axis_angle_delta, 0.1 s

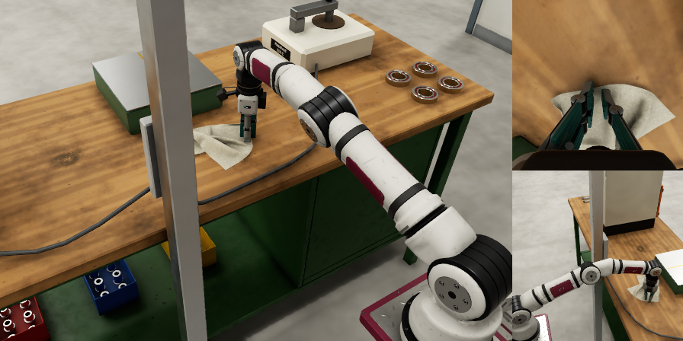R 290 -725 919, 0 -1 -100, 59 81 0, 12. Camera 891 239 1775, -41 -63 -66, -85 53 3

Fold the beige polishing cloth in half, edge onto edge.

position: -1.9 -0.2 -0.3; rotation: 0.01 0.01 1.00 5.0; gripper: 1.3
